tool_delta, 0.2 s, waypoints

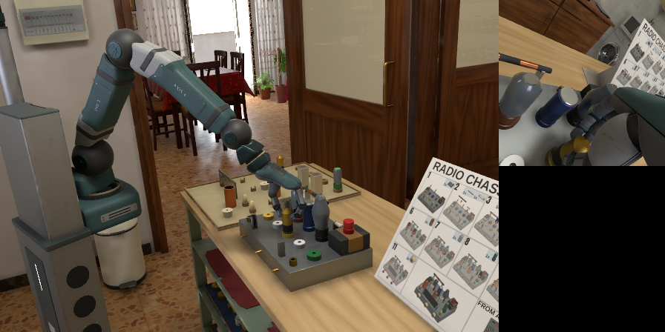R 57 488 1061, 0 100 0, 93 0 -37, 17, tips 15 29 124, 21 60 124, 4 63 125. Base. Camera 1422, -3 32 95, 100 8 0

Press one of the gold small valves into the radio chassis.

R500500507501500500485t501521493i499488495m501492497 B500500500
